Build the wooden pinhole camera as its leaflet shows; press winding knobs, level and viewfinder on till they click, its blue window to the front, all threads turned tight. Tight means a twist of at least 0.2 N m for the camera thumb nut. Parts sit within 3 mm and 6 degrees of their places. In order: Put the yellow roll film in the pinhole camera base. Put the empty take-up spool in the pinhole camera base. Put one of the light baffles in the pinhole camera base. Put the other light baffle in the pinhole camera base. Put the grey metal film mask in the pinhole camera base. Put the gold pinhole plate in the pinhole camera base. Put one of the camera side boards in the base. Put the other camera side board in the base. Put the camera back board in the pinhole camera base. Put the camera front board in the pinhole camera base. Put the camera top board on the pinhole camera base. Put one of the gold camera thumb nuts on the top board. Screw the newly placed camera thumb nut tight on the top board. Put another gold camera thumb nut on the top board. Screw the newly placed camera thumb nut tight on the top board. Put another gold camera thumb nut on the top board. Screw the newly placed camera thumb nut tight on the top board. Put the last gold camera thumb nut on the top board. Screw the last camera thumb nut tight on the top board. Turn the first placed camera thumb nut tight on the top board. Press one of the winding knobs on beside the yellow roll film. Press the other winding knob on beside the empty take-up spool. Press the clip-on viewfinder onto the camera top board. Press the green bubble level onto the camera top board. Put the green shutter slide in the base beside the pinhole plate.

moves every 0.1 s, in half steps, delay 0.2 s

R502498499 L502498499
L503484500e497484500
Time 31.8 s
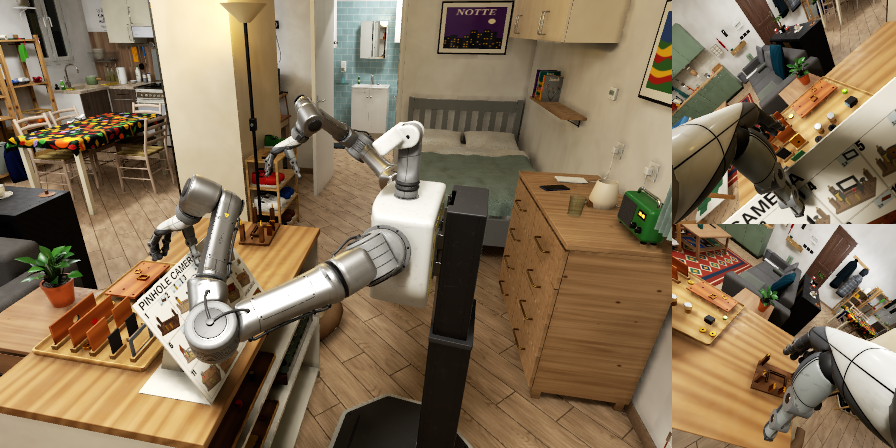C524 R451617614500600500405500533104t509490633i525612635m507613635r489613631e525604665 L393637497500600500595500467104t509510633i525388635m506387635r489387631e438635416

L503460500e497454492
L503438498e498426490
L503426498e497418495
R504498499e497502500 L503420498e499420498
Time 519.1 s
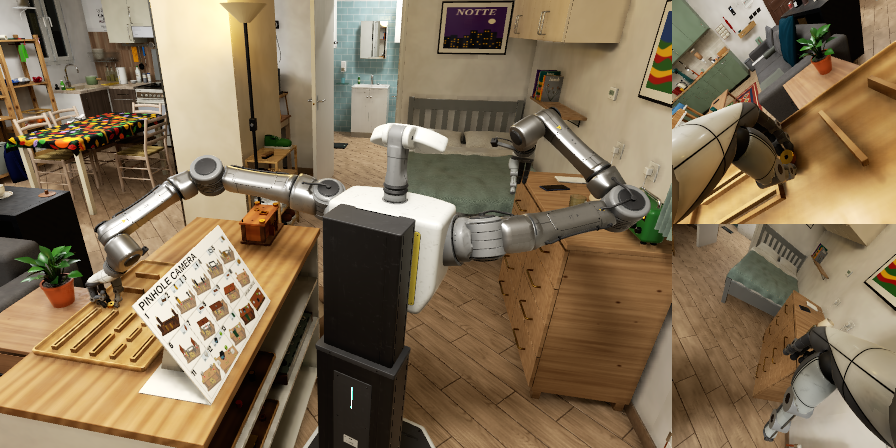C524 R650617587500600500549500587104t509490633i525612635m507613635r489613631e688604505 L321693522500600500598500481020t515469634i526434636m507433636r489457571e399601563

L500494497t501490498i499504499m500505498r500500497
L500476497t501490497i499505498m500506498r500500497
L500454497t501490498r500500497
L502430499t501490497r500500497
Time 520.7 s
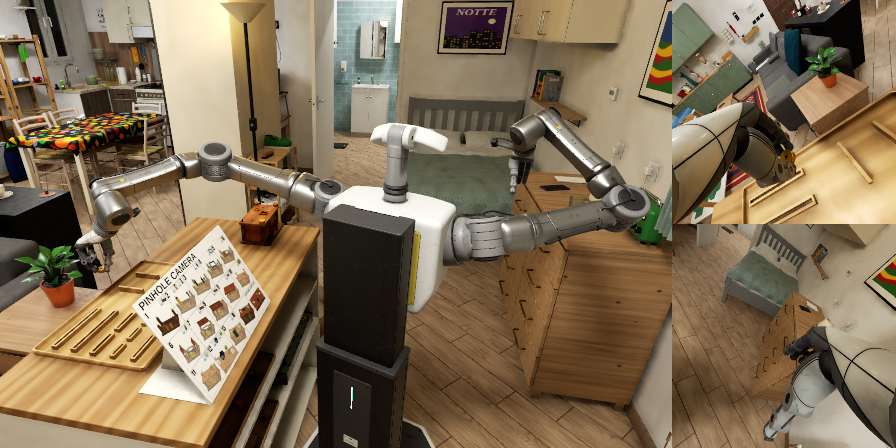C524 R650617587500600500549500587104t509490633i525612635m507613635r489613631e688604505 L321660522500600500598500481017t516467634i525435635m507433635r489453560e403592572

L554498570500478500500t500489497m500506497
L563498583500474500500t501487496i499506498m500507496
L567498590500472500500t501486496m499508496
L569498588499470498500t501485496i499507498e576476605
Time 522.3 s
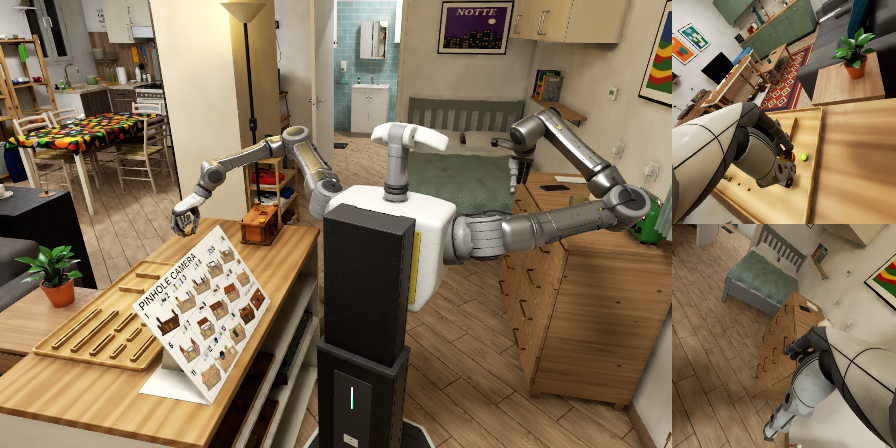C524 R651617587500600500549500587104t509490633i525612635m507613635r489613631e688604504 L369660586499600500587501550016t516467634i525435635m506434635r489453560e465595636

L566500588500470497500t500485495e586558515
L567498590502470499500t500485495e582548509
L567498590500472500500t500486496e573544503
L567498590499472498500t500486496e564536501
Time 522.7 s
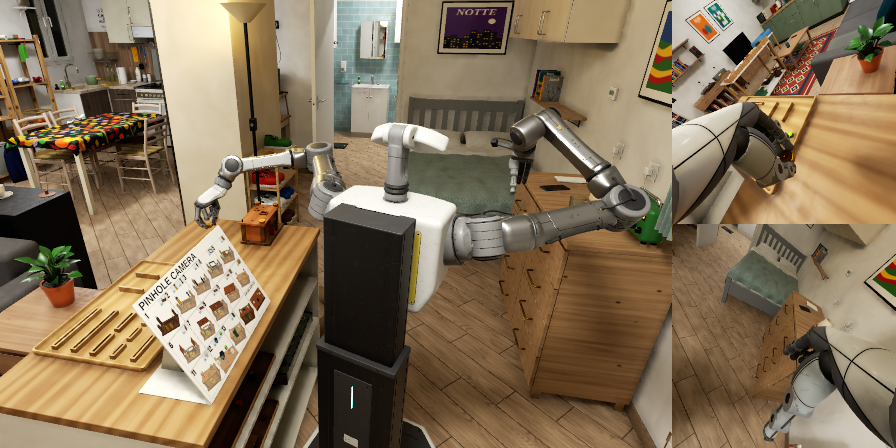C524 R651617587500600500549500587104t509490633i525612635m507613635r489613631e688604504 L382661604499600500574501567016t516467634i525435635m506434635r489453560e485610641

L566498588500472497500t500485496e552526501
L562500586500472497500t500485495e540518499
L550506568502476499500t499485495m500508497e529514497
L535514546502484499500t499485495e516514499
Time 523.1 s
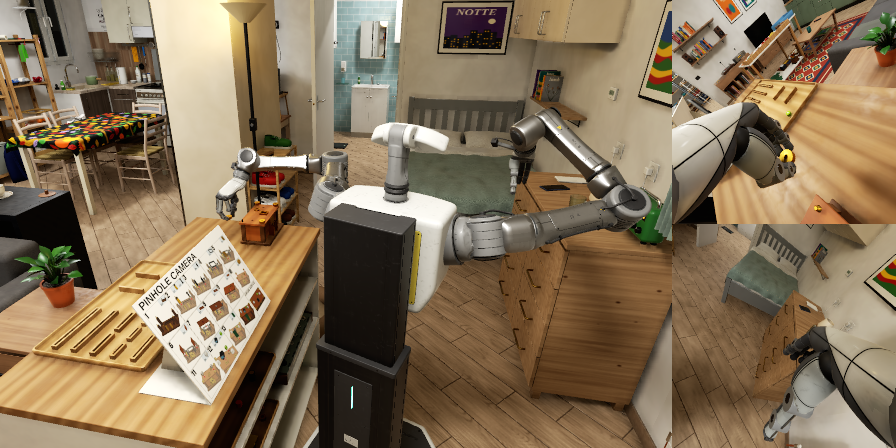C524 R651617587500600500549500587104t509490633i525612635m507613635r489613631e688604504 L396661622499600499560501580016t516467634i525435635m506434635r489453560e499617642

L518518522500492497500t499486496e510512498
L506520508t499486496e500510500
L500510500t499491497i500504498m500506498
Lt499491497
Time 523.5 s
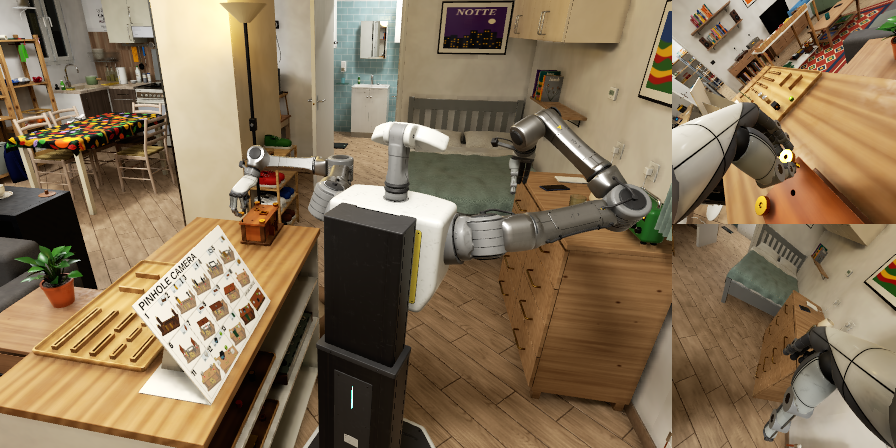C524 R651617587500600500549500587104t509490633i525612635m507613635r489613631e688603504 L404663633499600499549501587016t516467634i525435635m506434635r489453560e503621641

Lt499490498i499504499
Lt499490497
Lt499490497
L499502496t499490497
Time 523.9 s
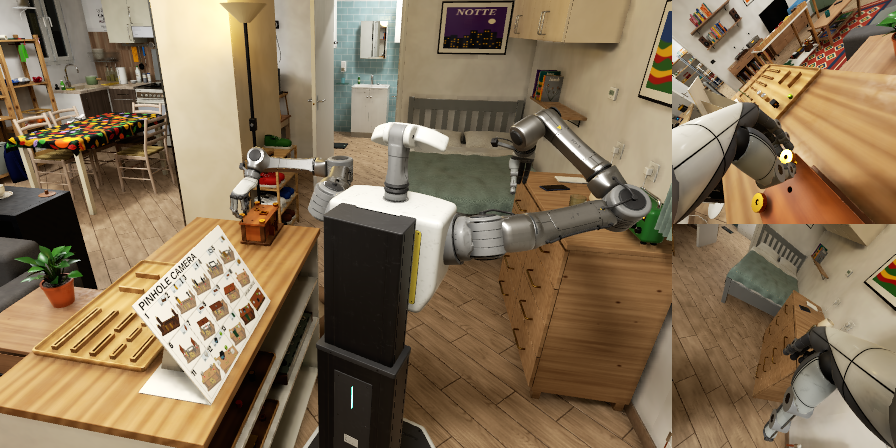C524 R651617587500600500549500587104t509490633i525612635m507613635r489613631e688604504 L404665633500600499549501587017t516467634i526435635m506434635r489453560e503621641

L499506496503500500500t499490498
L499506496t498490498
L500504497t498490498
L500504497t498490497
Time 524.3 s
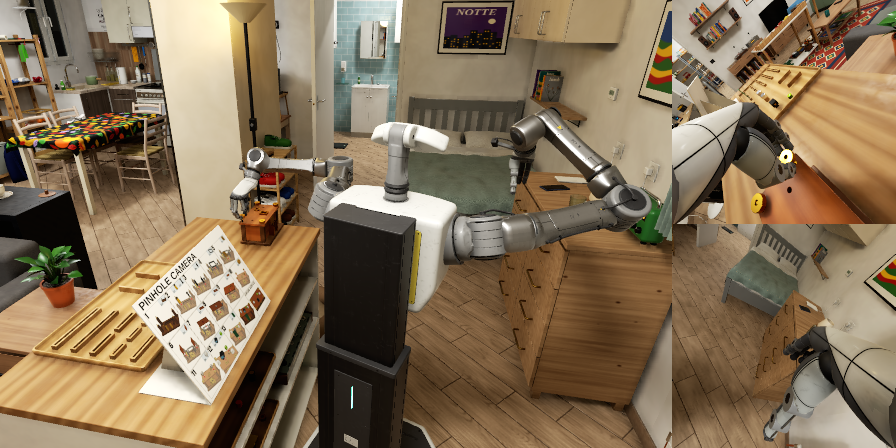C524 R651617587500600500549500587104t509490633i525612635m507613635r489613631e688604504 L404666633500600500549500587017t516467634i525435635m506434635r489453560e503621641

L500504497t498490497
L500504497t498490497
L500504497t498490497
L499506498t498490497
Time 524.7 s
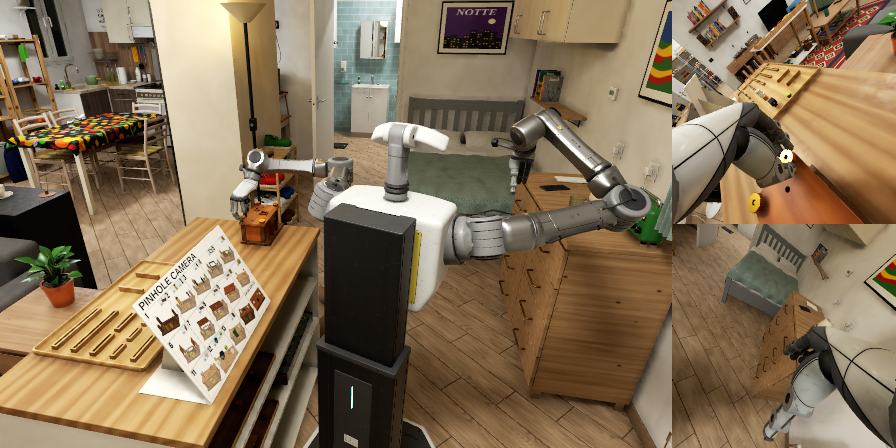C524 R651617587500600500549500587104t509490633i525612635m507613635r489613631e688604504 L404667633500600500549500587017t516467634i525435635m506434635r489453560e503622641

L499506498t498490497
L500504497t498490497
Lt498489497m500505498
Lt498488497m500506498
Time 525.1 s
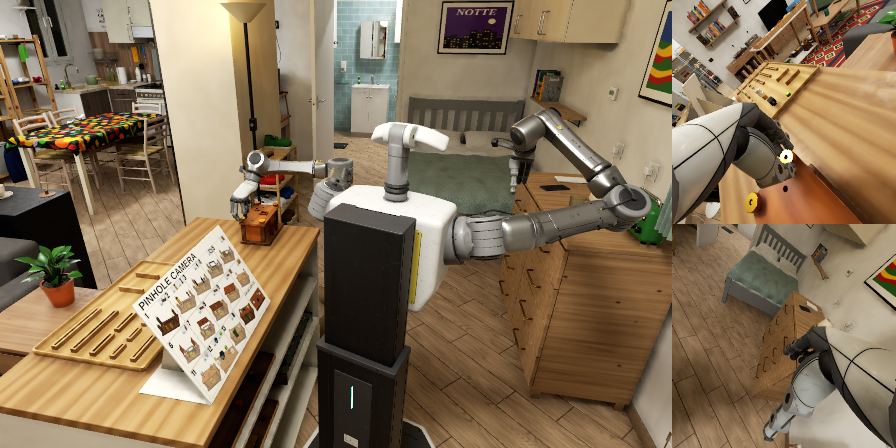C524 R651617587500600500549500587104t509490633i525612635m507613635r489613631e688604504 L404668633500600500549500587017t516468634i525435635m506434635r489453560e503623641

Lt499486496i499505498m500507497
Lt499485496i499506498
L500500497500506500500t499486496i499505498
L502498499500512500500t498487496
L502498499500522500500t498488497m500506498
L503498500500534500500t498488497e529492497
L503498498500558500500t498489497i500505499
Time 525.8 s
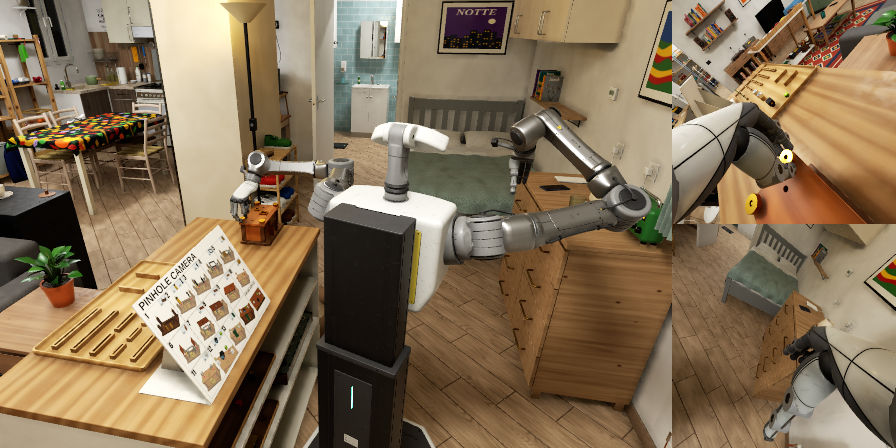C524 R651617587500600500549500587104t509490633i525612635m507613635r489613631e688604504 L404668633500600500552500585017t516467634i525435635m507434635r489453560e504623641

L503498498501582502500t498489497e554462494
L503498498501594502500t498489497
L502498496500594503500t498489497e528408491
L502498496500586503500t498490497m499507497
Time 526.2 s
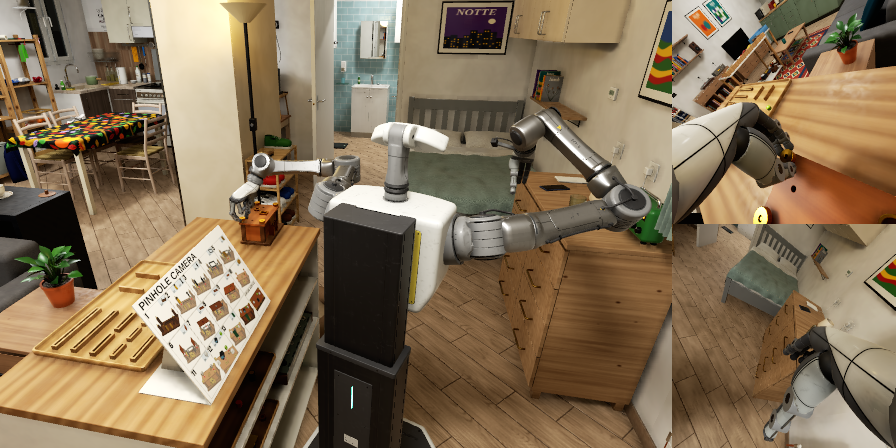C524 R651617587500600500549500587104t509490633i525612635m507613635r489613631e688604504 L404668633500600500581499559017t516467634i526435635m507433635r489453560e511619640

L501498494500578503500t498490497
L501498494500570500500t498490497
L501498494500566500500t498490497
L500498493500568500500t498490497
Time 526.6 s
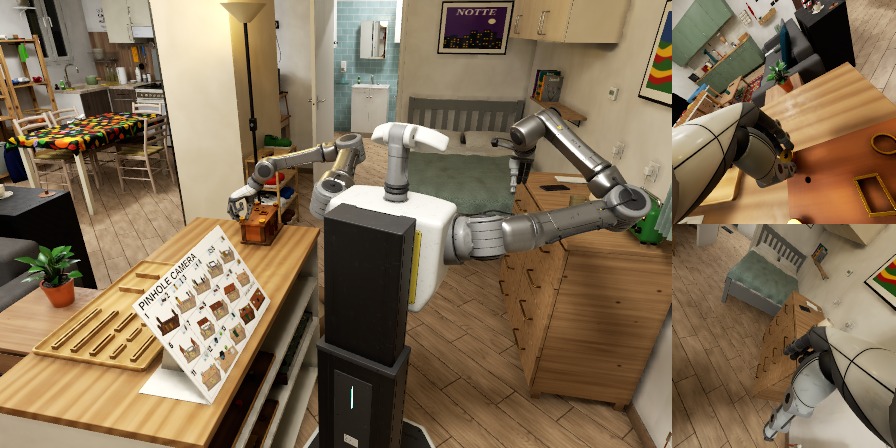C524 R651617587500600500549500587104t509490633i525612635m507613635r489613631e688604504 L405668633500600500600500502017t516467634i526434636m507433635r489453560e511597638

L500498493500572500500t498490497
L500498493502582499500t498491497
L498498494502592499500t498491497
L497498495502598499500t498491497e402494493
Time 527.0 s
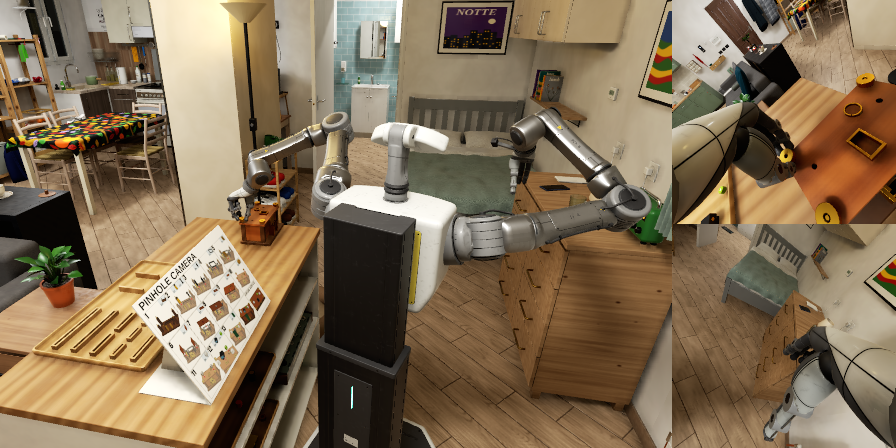C524 R651617587500600500549500587104t509490633i525612635m507613635r489613631e688604504 L405668633499600499590500456017t516466634i526434636m506433635r489453560e499580635

L495498493502598499500t498491497
L495498493502596499500t498490497
L495498493502596499500t498490497
L495498493502596499500t498490497e417508482
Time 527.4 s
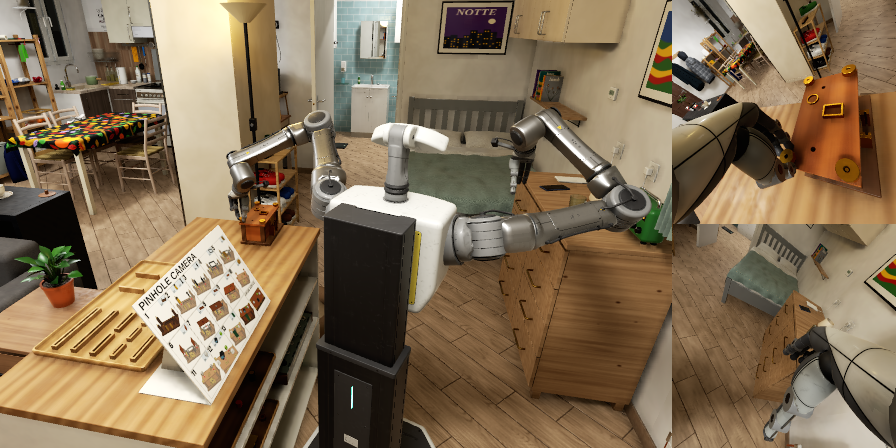C524 R651617587500600500549500587104t509490633i525612635m507613635r489613631e688604504 L405668633499600499543500410017t516467633i526434636m506433635r489453560e481579634

L495498493500598497500t498490498e424510482
L494498495499598498500t498490498e436518486
L494498495500596500500t498490498
L495498496500596500500t498491497i498506498
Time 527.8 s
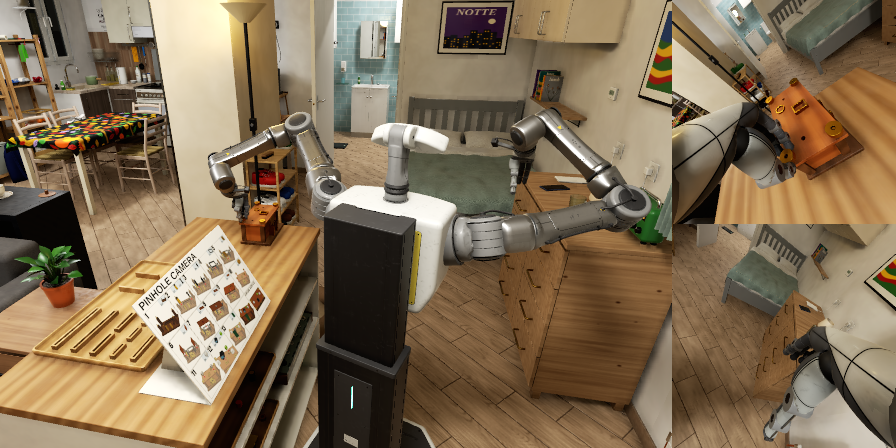C524 R651617587500600500549500587104t509490633i525612635m507613635r489613631e688604504 L404668633499600500477500403017t516467633i526434636m506433635r489453560e465581631

L495498496499590498500t498491497e467522494
L495498496499560498500t498491497
Lt498491498
Lt498491498
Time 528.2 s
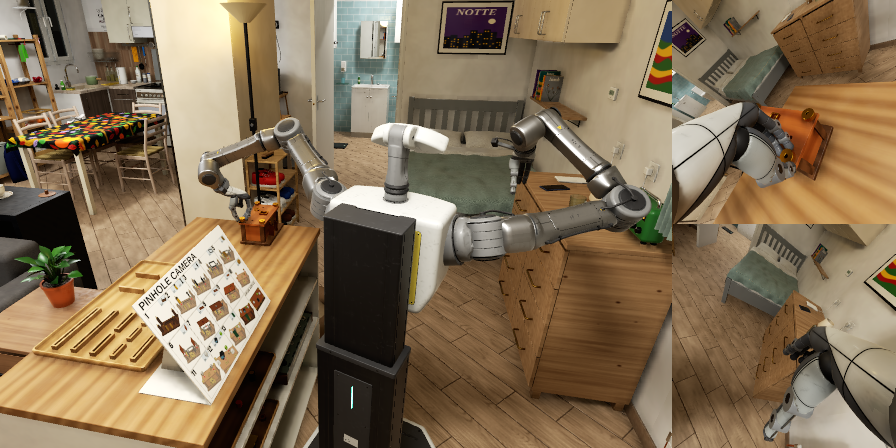C524 R651617587500600500549500587104t509490633i525612635m507613635r489613631e688604504 L404668633500600500422500437017t516466634i526434636m506433635r489453560e456585629

Lt498491498i499507498
Lt498493498i499505498m500505498
L498498497500498500500t499498499i500502499m500502499
L498498497501496502500t500501500i500499500m500499500
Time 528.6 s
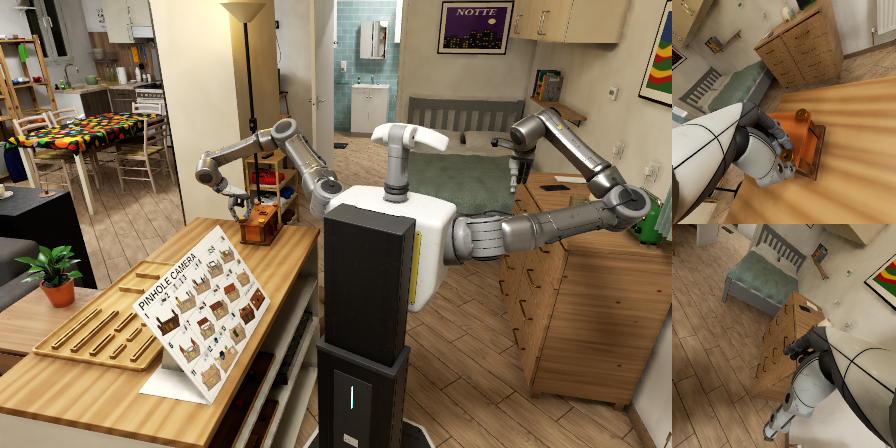C524 R651617587500600500549500587104t509490633i525612635m507613635r489613631e688604504 L404668633500600500416500446017t516466634i526434636m506433635r489453560e455586629

L498498494501488502500e503490498
L498498494498474501500t500501500i500499500
L499498496500444500500t500501500m500499500
L500498497500414500500t499503500i499497500m500498500
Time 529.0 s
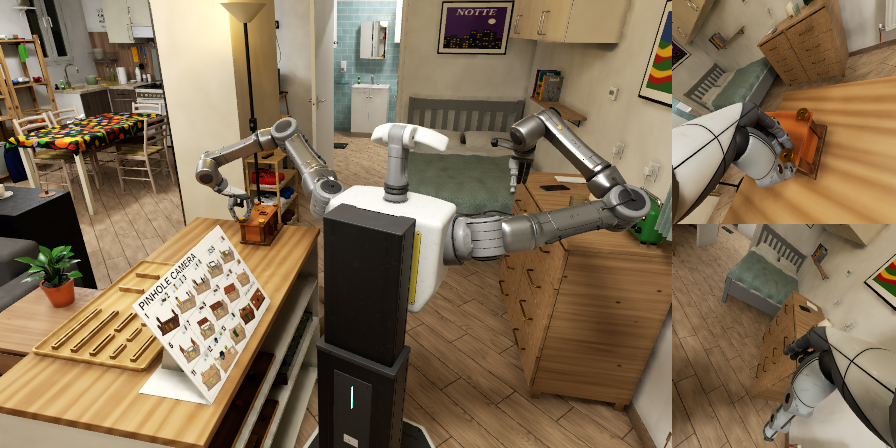C524 R651617587500600500549500587104t509490633i525612635m507613635r489613631e688604504 L403669632500600501419500441020t516467634i526432636m506430635r489453560e455585629

L502498496500396500500t500502500m500498499
L502496496500392500500i499498500e560472512
L502496496501394502500
L503496498501394502500r500501502
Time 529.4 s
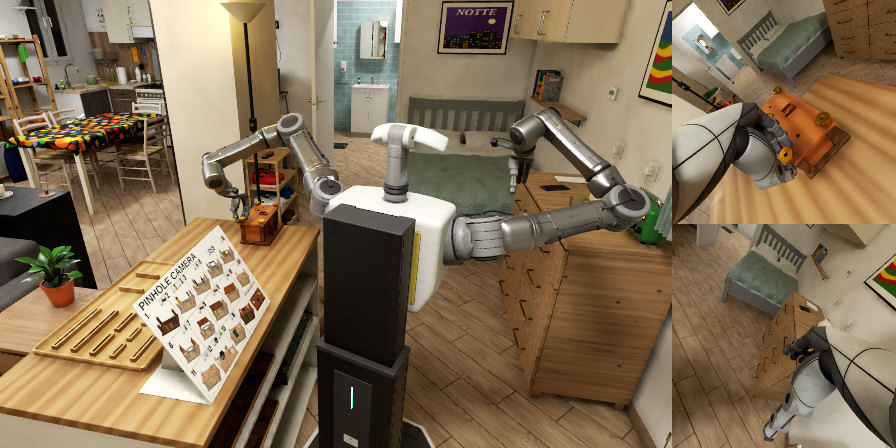C524 R650617587500600500549500587104t509490633i525612635m507613635r489613631e688604504 L403669632500600500467500406025t515470634i525428636m506428635r489453560e460581629

L503498498501394502500t500501500r500502505e596492518
L503498498501394502500
L503498498501394502500r500502505
L503498498498396501500m500500501r500501505e612506510
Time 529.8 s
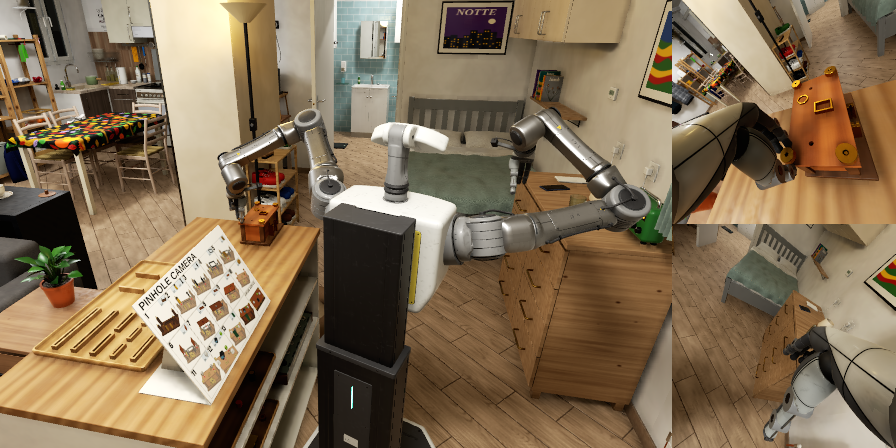C524 R651617587500600500549500587104t509490633i525612635m507613635r489613631e688604504 L404669632500600500541500409026t515470634i525428636m506428635r489455564e475577632

L504498499498402501500r500501505
L503498500498412501500
L498496501500424503500r500500501
L497496502498432504500
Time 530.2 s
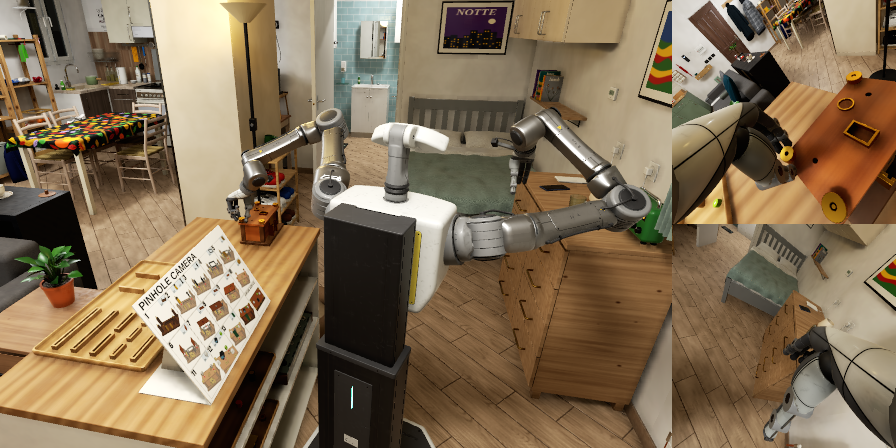C524 R651617587500600500549500587104t509490633i525612635m507613635r489613631e688604504 L404669632501600501591499458027t515470634i525428636m506427636r489456570e495577634

L498498504497432502500
L500502503497426502500
L500502503498416501500r500500501
L500502500497404500500
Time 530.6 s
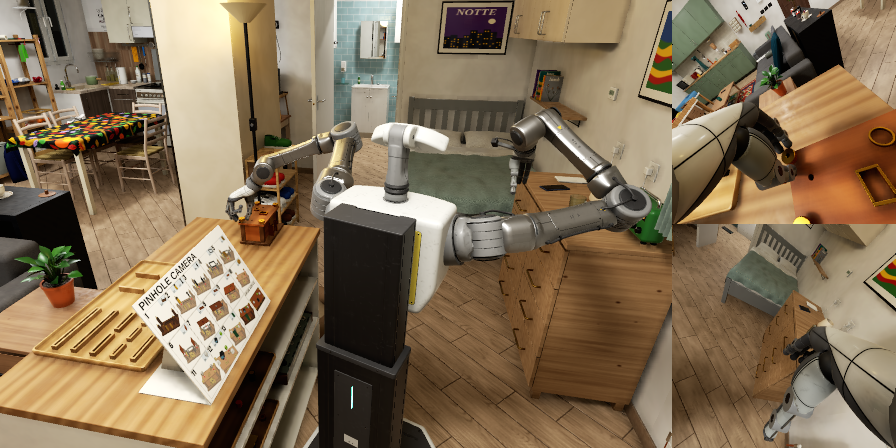C524 R651617587500600500549500587104t509490633i525612635m507613635r489613631e688604504 L404668632500600501600500507027t515470634i525428636m506428636r489456570e508589637

Re500502503 L496500498499398498500e474606511
L495500496497394500500
L496500498499392498500e422536511
L499500498499398498500
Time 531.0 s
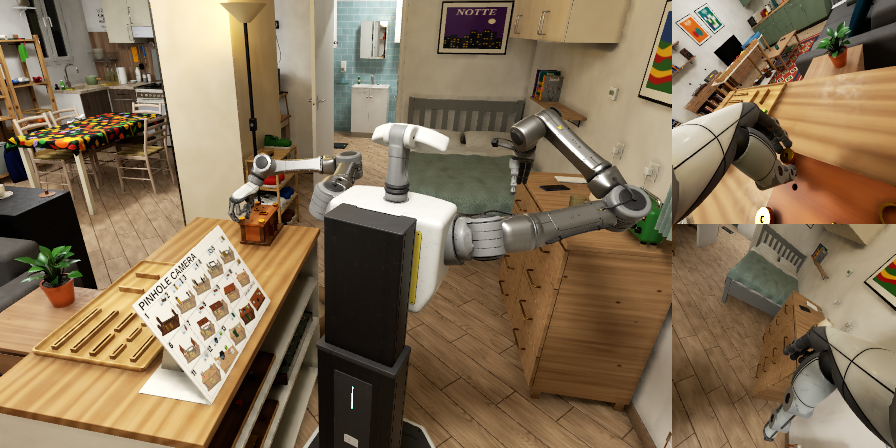C524 R651617587500600500549500587104t509490633i525612635m507613635r489613631e688604504 L404668633499600502574499568027t515470634i525428636m506428636r489456571e511616640

L498498497499432498500
L499500496498470497500
hold
hold
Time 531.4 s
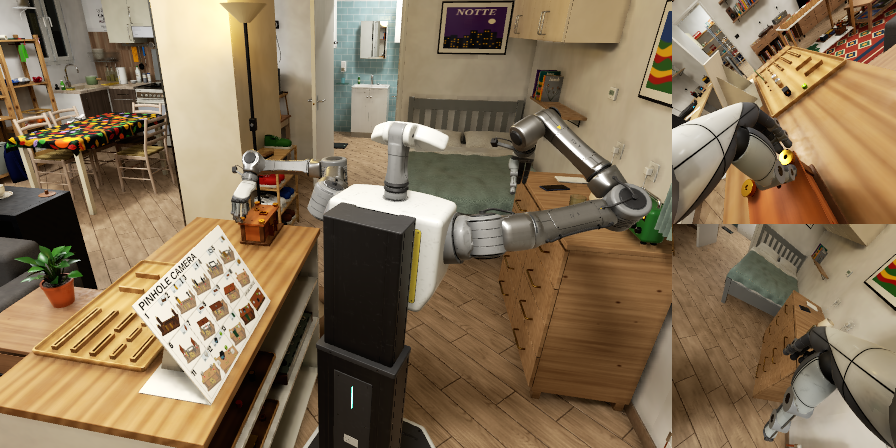C524 R650617587500600500549500587104t509490633i525612635m507613635r489613631e688603504 L404669633498600500524500597027t515470634i525428636m506428636r489456571e497622642

L500496497502504499500i500503500m500502500
L499498498502506499500t500497501i500506500m500506500
L500498500502508499500t501493501i500506500
L502498499500514500500t501491500i500507499m500506499e513498501
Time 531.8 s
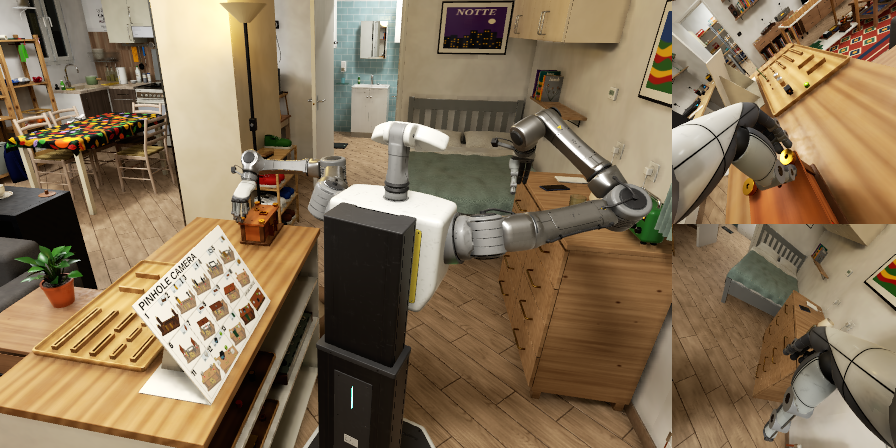C524 R651617587500600500549500587104t509490633i525612635m507613635r489613631e688603504 L404668633499600500524500597025t515470634i525429636m506429636r489456571e496621642

L502498499500526500500t500498499i500502499m500502499
L503498498500542500500t500495498i500505498m500504498r500500499
L503498498500566500500t501490497i499507498m500506498r500500497e560490495
L503498498500588500500t501487496i499508498m500507497
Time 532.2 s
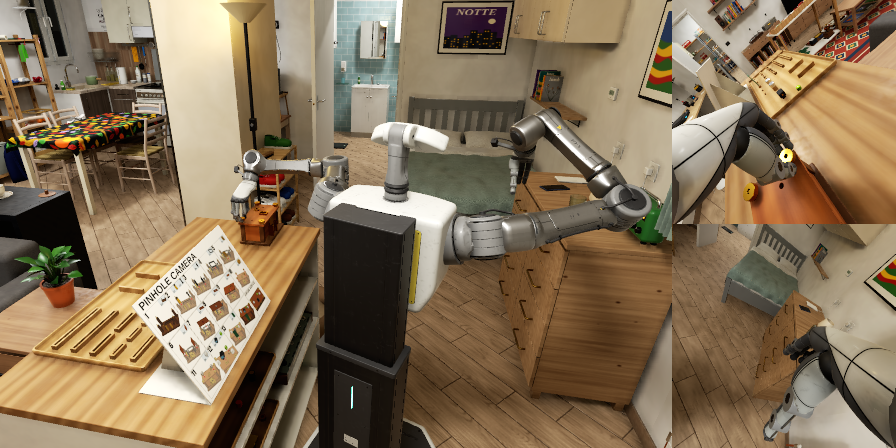C524 R651617587500600500549500587104t509490633i525612635m507613635r489613631e688603504 L404669633500600501537499593019t516467635i526433636m506432636r489456571e498621642

L503498498501602502500t501487496r500500497e571460490
L503496498500604503500t501488496i498508497r500500497e552432488
L500496497500598503500t501489497i498509497r500500497
L500498497500592503500t501489497r500500497e493366483
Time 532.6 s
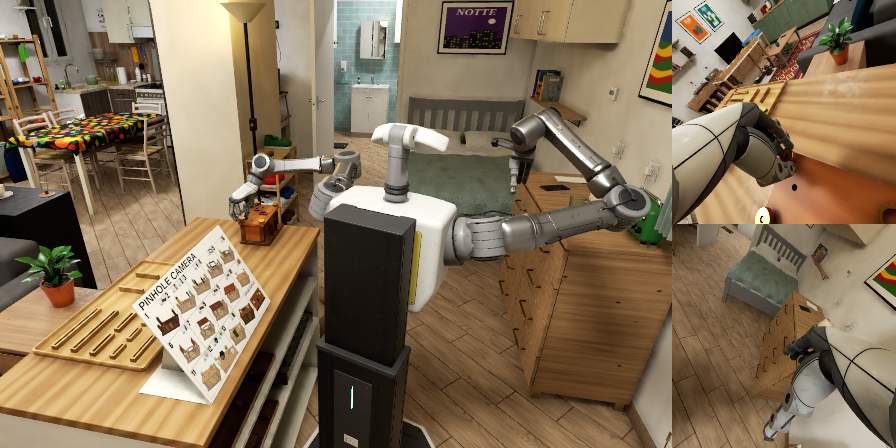C524 R651617587500600500549500587104t509490633i525612635m507613635r489613631e688604504 L404669633501600501584499554017t516466634i526433636m507433635r489456567e510616640

L502496496501582502500t501489497r500499497
L501496494501572502500t501488497r500499497
L501496494501568502500t501488497r500499497
L501498494500568500500t501488497r500499498
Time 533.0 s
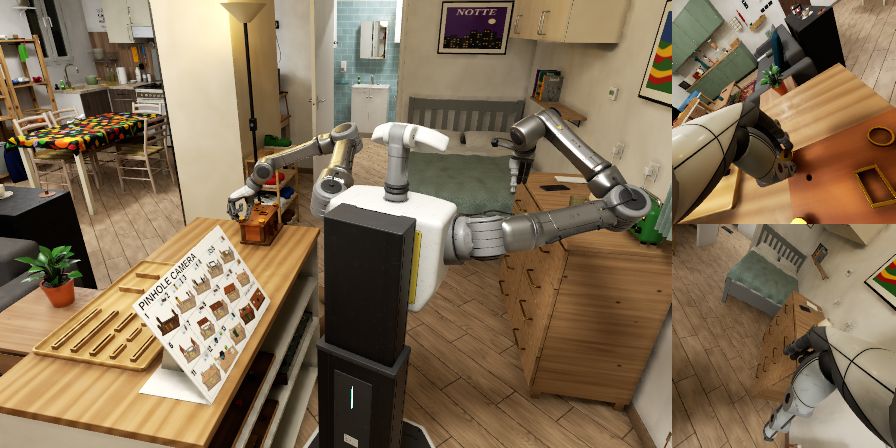C524 R651617587500600500549500587104t509490633i525612635m507613635r489613631e688603504 L404669633501600500600499495017t516466634i526433636m507434635r489456563e509590637

L501498494502578499500t501488497
L499496498502590499500t501489497r500499499
L498496497503598500500t501489497
L498496497502602499500t501488497e404502489
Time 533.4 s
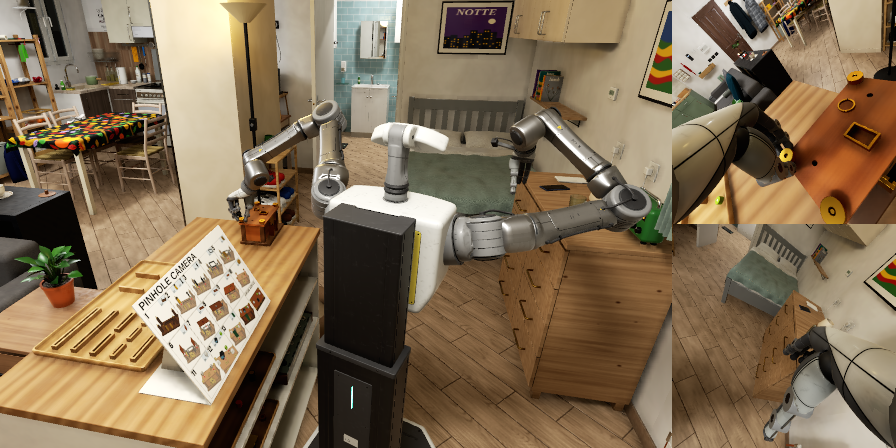C524 R651617587500600500549500587104t509490633i525612635m507613635r489613631e688604504 L405669632500600499584500446017t516466634i526433636m507434635r489454561e493570631

L498496497503604498500t501488496m500505498
L497496495503604498500t501488496
L497498495503604498500t501487496
L498496497500604497500t501488497e420516480
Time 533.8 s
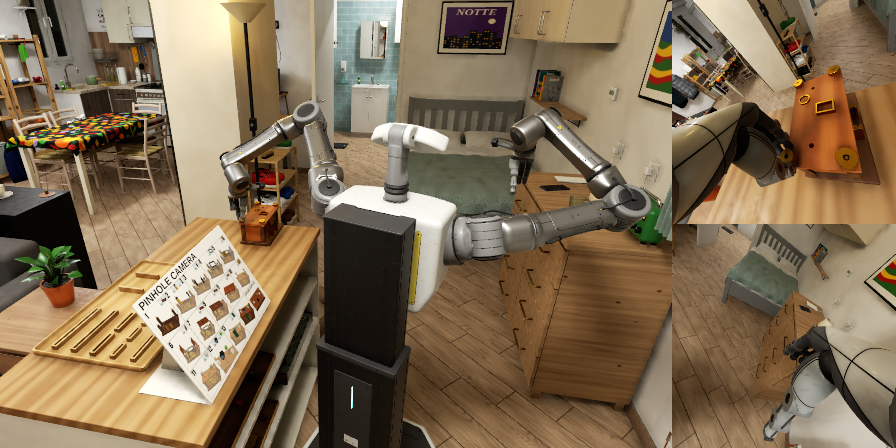C524 R651617587500600500549500587104t509490633i525612635m507613635r489613631e688604504 L404669632499600499528500404017t516467634i526433635m507434635r489454560e475571629

L498496497500604497500t501488497
L498496497502604499500t501488497
L498496497500604500500t501487496
L498496497499596498500t501488496
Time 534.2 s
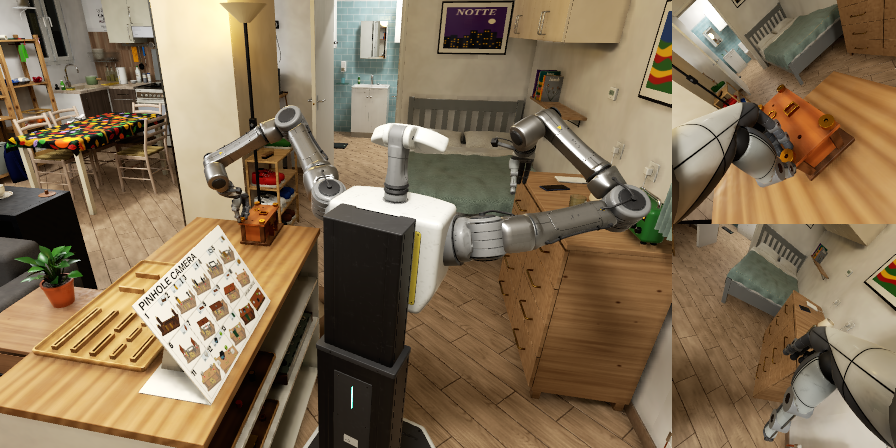C524 R651617587500600500549500587104t509490633i525612635m507613635r489613631e688604504 L404669632500600500457500410017t516466634i526433636m507434635r489454560e459574625

L498496497499562498500t501488497
L498496497499526498500t500488497
Lt500488497
L499496496500500500500t500488497
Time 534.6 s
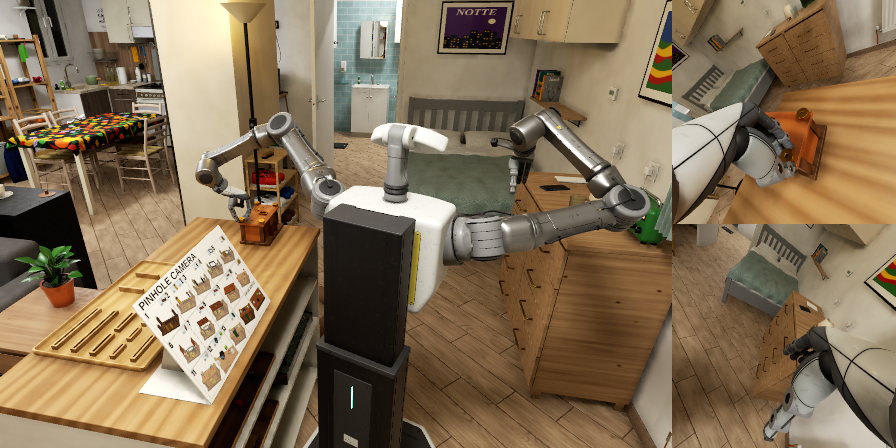C524 R650617588500600500549500587104t509490633i525612635m507613635r489613631e688604504 L404669633500600501416500445017t516466634i526433636m507434635r489454560e452579625

Lt500488497
L499496496t500491497i499507498m500504498
L499496496500498500500t500497499i500502499m500501499
L498496494500494500500t500501500i500499500m500499500
L500498493500486500500
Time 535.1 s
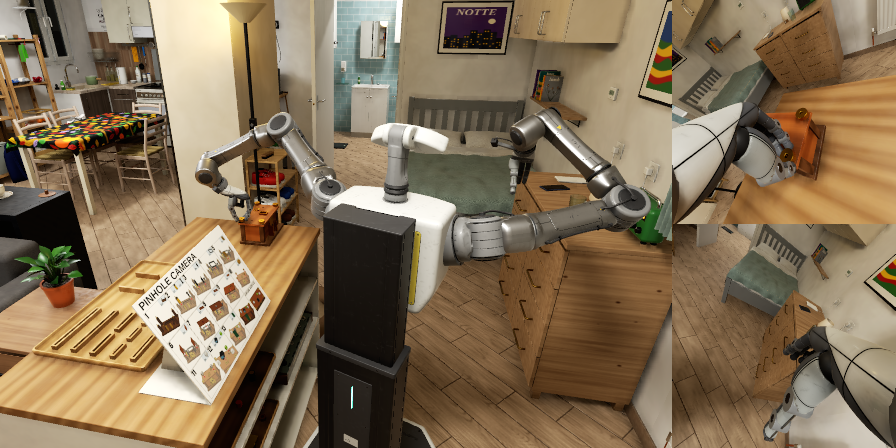C524 R651617587500600500549500587104t509490633i525612635m507613635r489613631e688604504 L403669633500600500416500446017t516466634i526433636m507433635r489454560e452580625

L501498494500474500500t500501500
L501498494500444500500t500502500i499500500m500500499e516478499
L501498494500414500500t499503500i500498500m500498500
L501496494500396500500t499503500i500496500m500497500
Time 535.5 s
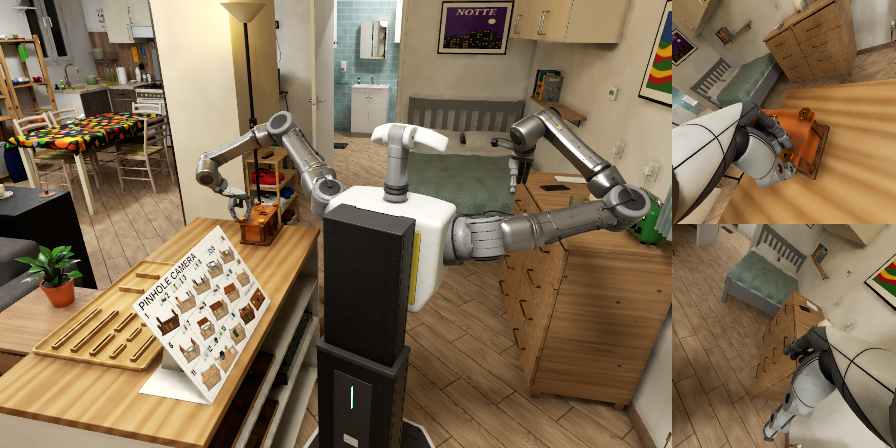C524 R651617587500600500549500587104t509490633i525612635m507613635r489613631e688604504 L403669632500600500424500435020t516468634i526431636m507431636r489454560e452579625

L502496496500392500500i500496499m500498499
L503496498500392500500m500499499e575476516
L503496498501392502500i500499500r500501502
L503496498501392502500i500501500r500501506
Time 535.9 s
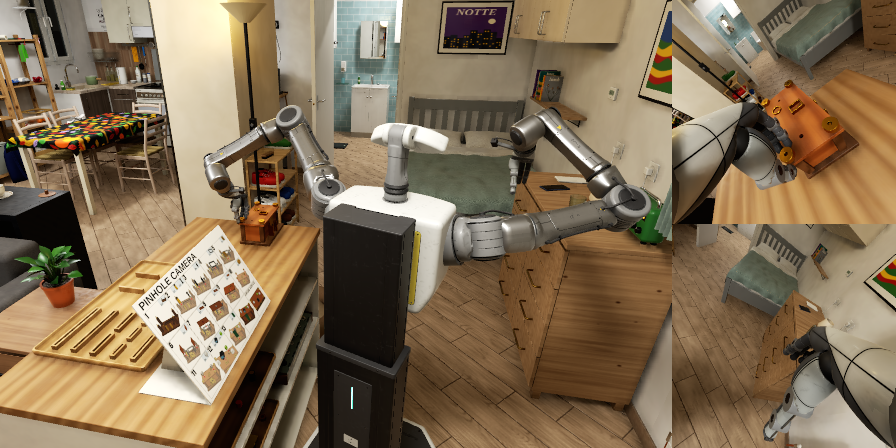C524 R651617587500600500549500587104t509490633i525612635m507613635r489613631e688604504 L403669632501600500486500401027t515471634i526427635m507428635r489454560e460574626

L503496498500392500500r500503507e608494522
L504498499500392500500i500501500r500502507e610496518
L504498499498394501500r500501505
L503498498498406501500
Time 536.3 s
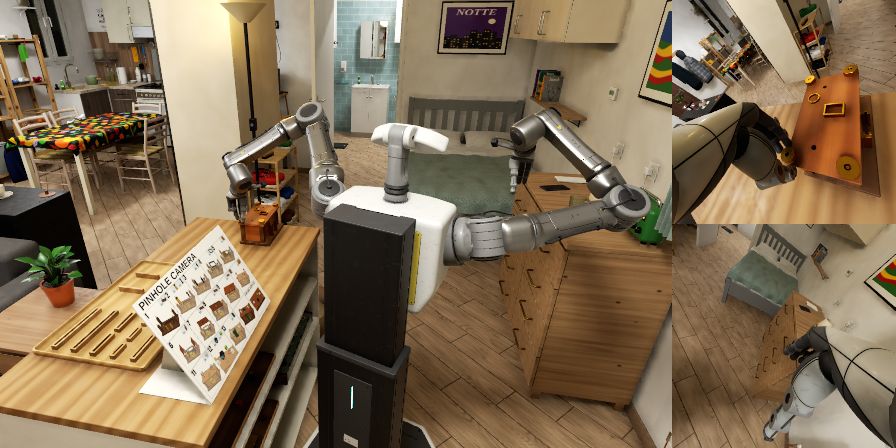C524 R651617587500600500549500587104t509490633i525612635m507613635r489613631e688604504 L404669632501600501559500419027t515471634i526427635m507427635r489456567e478571630

L503498500498418501500m500500501
L500498500497430502500
L498496504498438504500i500501500
L498498504498438504500
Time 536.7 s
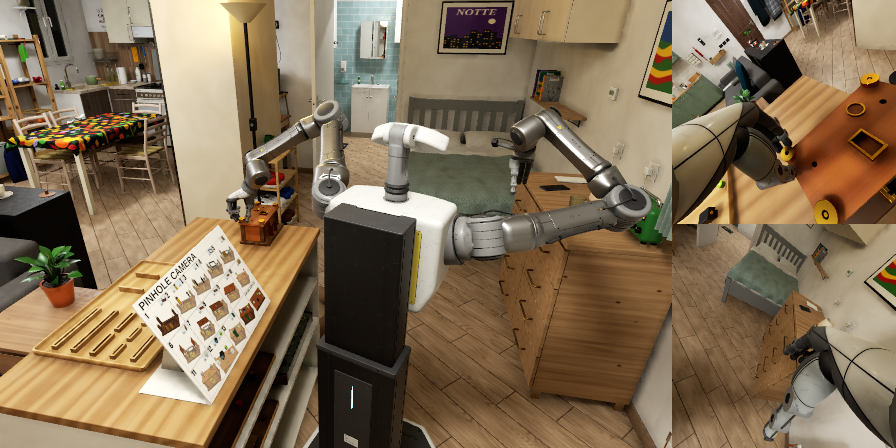C524 R651617587500600500549500587104t509490633i525612635m507613635r489613631e688604504 L405669632502600501595498470028t515471634i526427635m507427635r489457571e494570631

L500502503498428501500
L501502502497416500500r500500501
L500502500497404500500e527660521
L498502497497396500500
